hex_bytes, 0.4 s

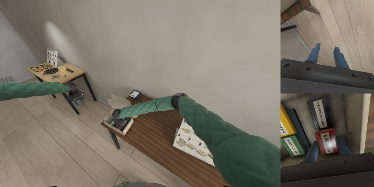R -188 863 472, 0 100 0, 88 0 -48, 49. L -566 674 597, 0 100 0, -94 0 -34, 39. Base. Head 0 41. Camera 906, 0 67 74, 100 -1 0

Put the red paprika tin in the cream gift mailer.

7F67F69208008008009AA800800800800800800A4C800800800800800
